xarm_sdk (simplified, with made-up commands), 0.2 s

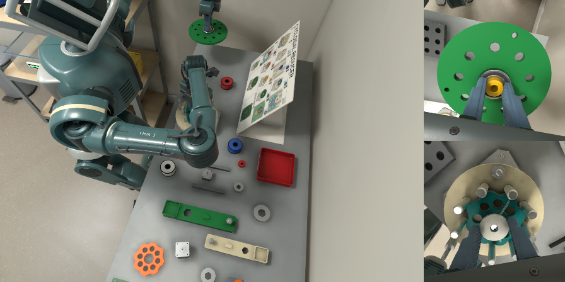R 347 -22 111, 0 0 -100, 76 -65 0, 39. L 416 332 205, 0 0 -100, 33 94 -1, 23. Base. Camera 330 -622 883, 7 50 -86, 100 -8 3
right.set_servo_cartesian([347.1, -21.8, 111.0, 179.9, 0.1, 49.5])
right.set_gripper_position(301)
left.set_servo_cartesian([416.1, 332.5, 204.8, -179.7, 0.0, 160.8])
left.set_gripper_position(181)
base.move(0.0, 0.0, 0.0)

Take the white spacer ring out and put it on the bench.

right.set_servo_cartesian([351.1, -17.7, 134.4, 179.9, 0.1, 48.3])
right.set_gripper_position(267)
left.set_servo_cartesian([415.8, 332.3, 205.7, -179.7, 0.0, 160.8])
left.set_gripper_position(110)
base.move(-0.1, -0.1, 0.0)
